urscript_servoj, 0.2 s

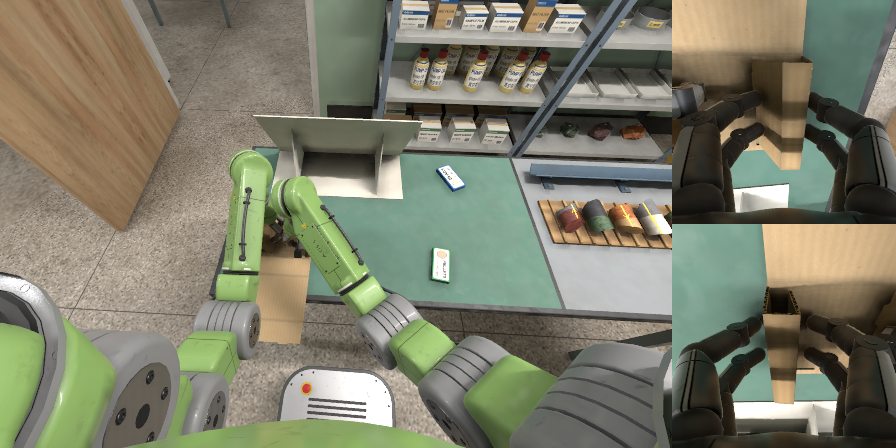R joints -40 18 15 74 130 125 84, 487 112 881, 17 0 -99, -2 100 0, 43, tips 18 -29 147, 18 30 146, -18 29 147, -18 -29 147. L joints 2 -3 39 77 53 -147 -34, 491 236 896, -1 10 -99, 0 99 10, 39, tips 18 27 147, 18 -28 147, -18 -28 147, -18 27 146. Torso joints 762. Base. Head 4 58. Camera 99 5 1594, 53 4 -85, 7 -100 0
servoj([-0.7046, 0.3227, 0.2645, 1.3002, 2.2631, 2.1858, 1.4602]) # right
rq_move(168) # right
set_thumb([0.018, -0.029, 0.147]) # right
set_index([0.018, 0.030, 0.146]) # right
set_middle([-0.018, 0.029, 0.147]) # right
set_ring([-0.018, -0.029, 0.147]) # right
servoj([0.0302, -0.0599, 0.6798, 1.3400, 0.9297, -2.5716, -0.5975]) # left
rq_move(176) # left
set_thumb([0.018, 0.027, 0.147]) # left
set_index([0.018, -0.028, 0.147]) # left
set_middle([-0.018, -0.028, 0.147]) # left
set_ring([-0.018, 0.027, 0.146]) # left
set_torso([0.762])
set_base([0.000, 0.000, 0.0000])
set_head([0.0710, 1.0136])

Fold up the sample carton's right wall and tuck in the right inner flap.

servoj([-0.7112, 0.3258, 0.2527, 1.2885, 2.2585, 2.1689, 1.4755]) # right
rq_move(152) # right
set_thumb([0.018, -0.029, 0.146]) # right
set_index([0.018, 0.039, 0.149]) # right
set_ring([-0.018, -0.029, 0.146]) # right
servoj([0.0514, -0.0534, 0.6653, 1.3401, 0.9338, -2.5522, -0.6258]) # left
rq_move(179) # left
set_thumb([0.018, 0.025, 0.146]) # left
set_middle([-0.018, -0.028, 0.146]) # left
set_ring([-0.018, 0.025, 0.146]) # left
set_base([0.000, 0.000, -0.0001])
